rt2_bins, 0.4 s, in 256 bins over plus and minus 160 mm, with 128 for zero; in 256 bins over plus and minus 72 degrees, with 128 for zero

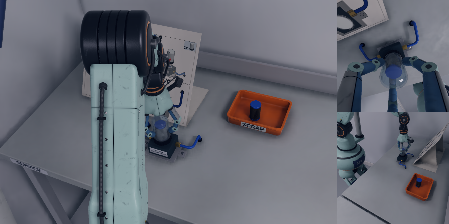R 428 174 100, 0 0 -100, -78 -63 0, 44, tips 0 -29 146, 28 16 145, -25 15 146. Base. Camera -215 -246 917, 61 36 -70, 43 -90 -10

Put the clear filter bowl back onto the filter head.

0 128 128 131 128 128 128 183 127 107 137 153 144 143 107 142 139 128 128 128
